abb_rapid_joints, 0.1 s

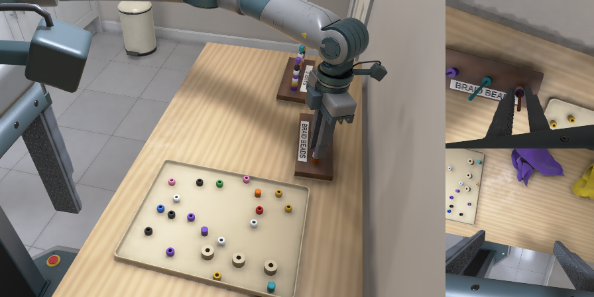R joints 120 57 -89 115 -64 106 -118, 480 -312 369, 0 0 -100, 0 -100 0, 128. L joints 85 26 -90 63 -93 86 -121, 760 224 65, -1 0 -100, 39 -92 0, 20. Torso joints 755. Base. Camera 669 -450 655, -13 72 -68, 98 18 0
T_ROB_R: MoveAbsJ [119.7,56.6,-88.6,114.6,-63.6,106.3,-118.0], vmax, fine, tool0;
T_ROB_R: g_MoveTo 128.0;
T_ROB_L: MoveAbsJ [84.8,26.1,-90.1,62.7,-93.1,85.8,-120.6], vmax, fine, tool0;
T_ROB_L: g_MoveTo 19.9;
Set_torso [755.1];
Set_base [0.0,0.0,0.0];

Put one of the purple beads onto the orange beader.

T_ROB_L: MoveAbsJ [84.5,26.2,-90.2,62.9,-93.5,85.3,-120.4], vmax, fine, tool0;
T_ROB_L: g_MoveTo 28.7;
Set_base [-0.1,0.0,0.0];
